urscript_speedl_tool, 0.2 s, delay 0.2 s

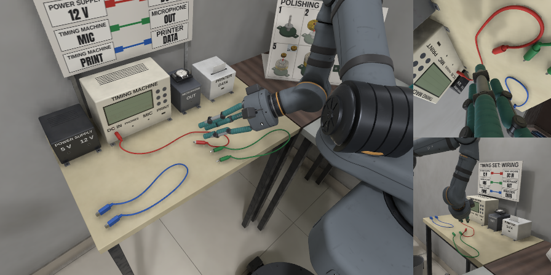R 41 558 528, -81 57 8, 57 82 -5, 24. Camera 633, 5 75 66, 100 -7 0

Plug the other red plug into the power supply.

speedl(in_tool([0.007, 0.044, 0.021, 0.01, -0.05, -0.04]), a=5)
rq_move(207)
